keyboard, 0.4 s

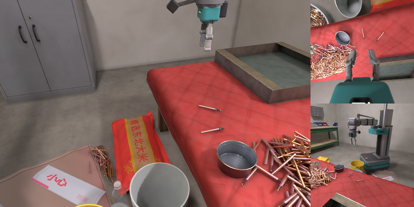R 129 190 559, 0 100 0, -10 0 100, 30. Camera 516, -2 56 83, 100 3 0

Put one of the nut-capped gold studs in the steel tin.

> f32
